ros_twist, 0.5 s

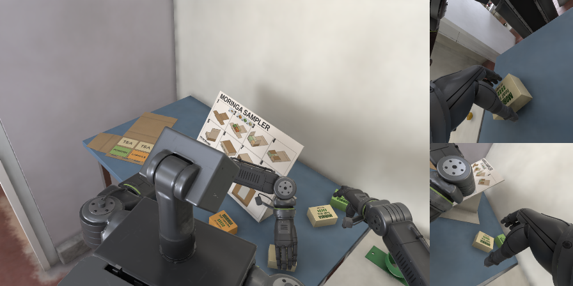R 475 -276 986, 23 21 -95, 84 45 30, 79, tips 12 -6 104, 18 86 105, 3 85 105, -10 86 102, -24 85 88. L 364 -161 836, -1 -21 -98, 95 29 -7, 77, tips 13 4 105, 18 -85 105, 3 -86 105, -11 -85 102, -23 -84 88. Base. Camera -263 -214 1709, 71 33 -62, 45 -89 4

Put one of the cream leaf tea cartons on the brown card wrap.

right_twist: {linear: {x: 0.000, y: 0.000, z: 0.000}, angular: {x: 0.00, y: 0.00, z: 0.00}}
right_gripper: {position: 0.079}
right_thumb: {thumb_x: 0.000, thumb_y: 0.000, thumb_z: 0.000}
right_index: {index_x: 0.000, index_y: 0.000, index_z: 0.000}
right_middle: {middle_x: 0.000, middle_y: 0.000, middle_z: 0.000}
right_ring: {ring_x: 0.000, ring_y: 0.000, ring_z: 0.000}
right_little: {little_x: 0.000, little_y: 0.000, little_z: 0.000}
left_twist: {linear: {x: -0.001, y: -0.001, z: -0.006}, angular: {x: 0.00, y: 0.00, z: 0.00}}
left_gripper: {position: 0.072}
left_thumb: {thumb_x: 0.000, thumb_y: 0.009, thumb_z: -0.003}
left_index: {index_x: 0.000, index_y: 0.000, index_z: -0.002}
left_middle: {middle_x: 0.000, middle_y: 0.006, middle_z: 0.000}
left_ring: {ring_x: 0.000, ring_y: 0.004, ring_z: 0.000}
left_little: {little_x: 0.000, little_y: -0.002, little_z: 0.000}
cmd_vel: {linear: {x: 0.000, y: 0.000}, angular: {z: 0.000}}
